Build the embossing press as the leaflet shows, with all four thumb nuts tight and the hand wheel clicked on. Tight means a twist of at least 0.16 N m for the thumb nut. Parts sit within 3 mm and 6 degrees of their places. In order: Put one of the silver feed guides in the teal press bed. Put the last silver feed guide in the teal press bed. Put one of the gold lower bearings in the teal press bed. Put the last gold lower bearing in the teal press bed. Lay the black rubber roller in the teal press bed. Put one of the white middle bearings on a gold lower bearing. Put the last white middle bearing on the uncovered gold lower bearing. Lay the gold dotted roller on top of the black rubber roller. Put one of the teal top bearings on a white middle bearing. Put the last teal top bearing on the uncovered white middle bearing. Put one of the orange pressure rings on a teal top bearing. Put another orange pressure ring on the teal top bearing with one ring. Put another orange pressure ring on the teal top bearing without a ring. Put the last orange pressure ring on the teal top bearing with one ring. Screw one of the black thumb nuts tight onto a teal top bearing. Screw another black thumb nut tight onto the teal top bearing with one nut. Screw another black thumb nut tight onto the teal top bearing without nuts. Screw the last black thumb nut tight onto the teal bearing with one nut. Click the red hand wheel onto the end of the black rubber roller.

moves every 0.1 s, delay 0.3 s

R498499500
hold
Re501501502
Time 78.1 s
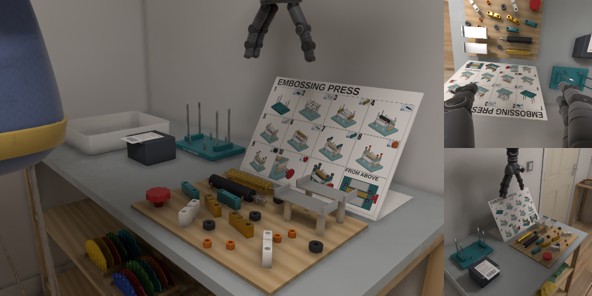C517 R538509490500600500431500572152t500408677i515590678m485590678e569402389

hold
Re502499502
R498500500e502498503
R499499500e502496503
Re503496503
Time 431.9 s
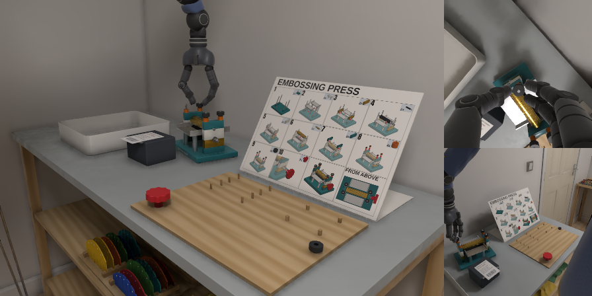C517 R482554575500600500599500486024t500476677i515522678m485523678e476391493

R499501500500513500500t500502500i500495500m500496500e515524490
R500500500500529500500t500500499i500495500m500501500e518528486
R500500500500544499500i500499500
R499500500500551499500t500512496i500495498m500492497
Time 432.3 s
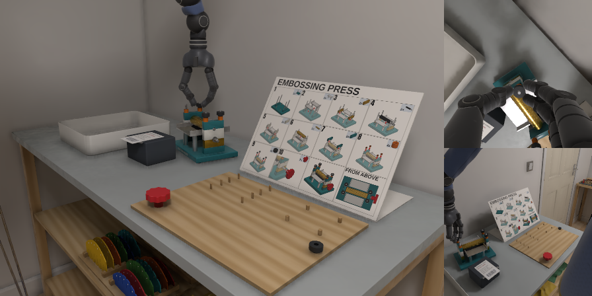C517 R482555575500600500598500479017t500480677i515518678m485520678e480397490

R498499500500553500500t500523491i500487494m500483494
R498499500500554500500t500530485i500479490m500475490
R498499499500554500500i500479490
R497499499500553500500t500527486m500474490
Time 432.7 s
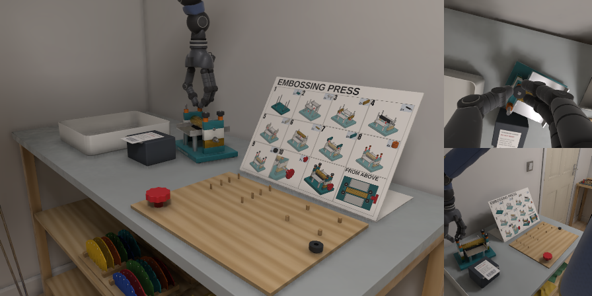C517 R482555575501600501564500423014t500482676i515515677m485521678e487407484

R497499499500552500500i500483492
R496498500500548500500
R496499500500544500500e500515498
R496499501500544500500e499513499
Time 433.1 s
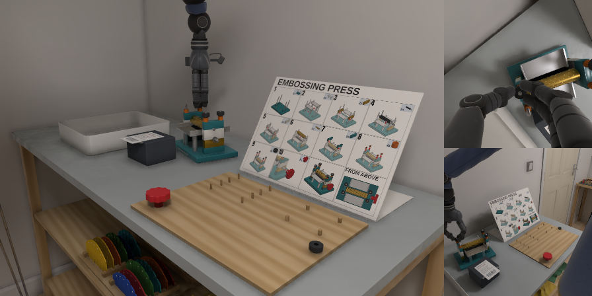C517 R483556575500600501487501401010t500483676i515511676m485520678e492419478

R495499501500547500500e500518497
R495498501500549500500e500522497
R496499502500550500500e499523496
R496499503500550500500e498522497
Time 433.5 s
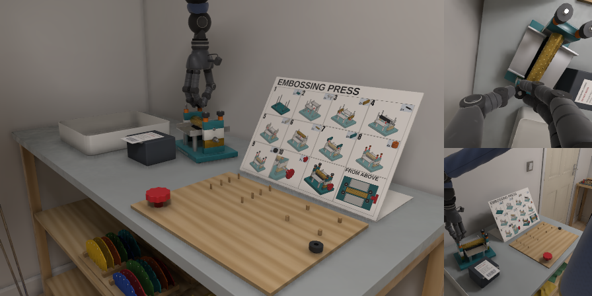C517 R484556574501600500425501434010t500483676i515511676m485520678e494425475

R496498503500550500500e498520497
R496498504500549500500e497520498
R496499504500549500500i500485493m500474488e496519500
R497498504501548499500
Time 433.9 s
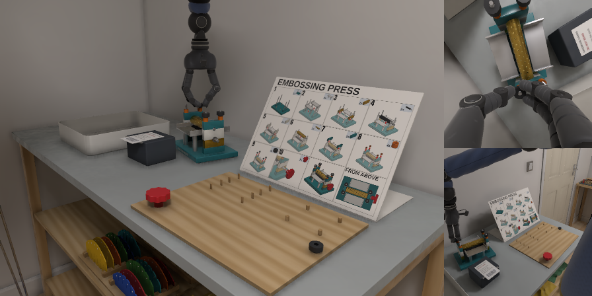C517 R483556573500600500401500514010t500483676i515511676m485520678e494434473

R497498505501549499500
R498498505500549500500
R499498505500541500500e496508502
R499498504501528499500e499496504
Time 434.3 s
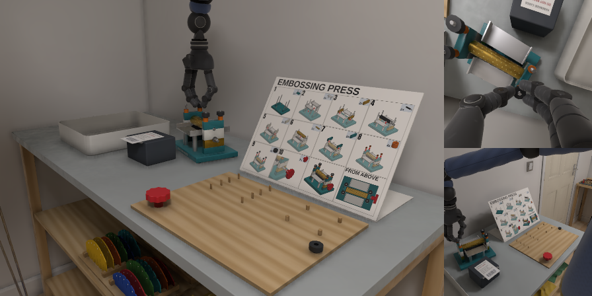C517 R483556573501600500430500572010t500483676i515511676m485520678e494442470

R500498504501520499500t500528485i500487494m500475489e500488504
R500498504501517500500e499488506
R500498504500516500500e498489505
R501498503500516500500e498488507
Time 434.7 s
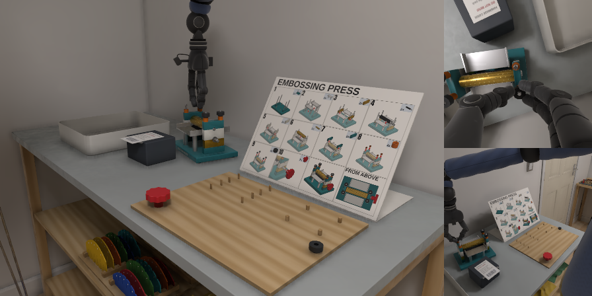C517 R482556573501600500478500597009t500483676i515510675m485519677e494442471

R501498503501517500500e500488504
R501498503501517499500e499492504
R501498503500516499500
R501498503500516500500t500529485i500488495
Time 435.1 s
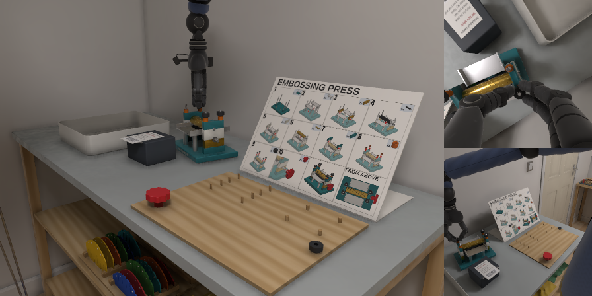C517 R482556574500600500507500600010t500482676i515510675m485519677e494436472

R501498502501516500500e499502501
R501498502501516500500e499494504
R501498502500517499500
R501498502500517499500e498501501
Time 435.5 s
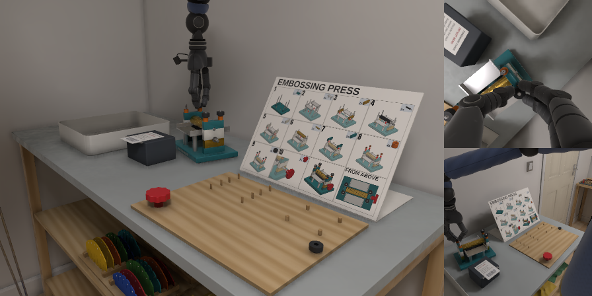C517 R482556574500600500528500596009t500483676i515510675m485519677e494437472

R501498502501519500500
R501498501501522500500
R501498501500525499500
R501498501500526499500
